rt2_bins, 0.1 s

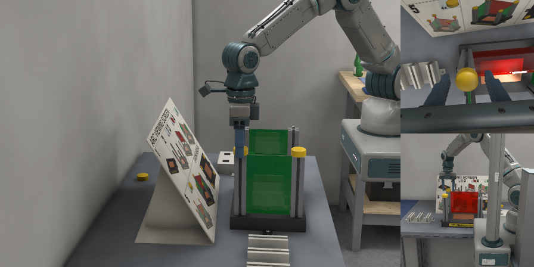R 507 390 209, 0 0 -100, -4 -100 0, 56. Base. Camera 495 1586 619, 9 -95 -30, -100 -9 -2

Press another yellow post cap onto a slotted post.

0 128 128 128 128 128 128 126 128 128 128
